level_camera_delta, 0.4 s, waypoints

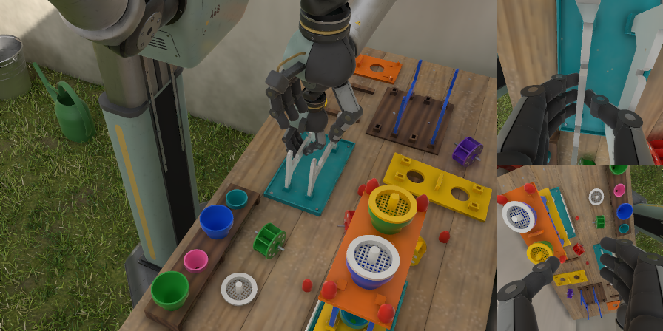R 87 468 533, 0 100 0, -77 0 63, 53, tips 0 -37 145, 23 34 146, 0 34 146, -23 34 146. L 125 874 893, -8 100 4, 90 8 -43, 2, tips 0 11 144, 23 -8 146, 0 -8 146, -23 -8 146. Base. Camera 943, -1 72 69, 100 1 0

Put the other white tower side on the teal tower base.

R500500500500500500501t500500500i500500500m500500500r500500500 L499501500500500500505t500503500i500497500m500497500r500497500 B500500500
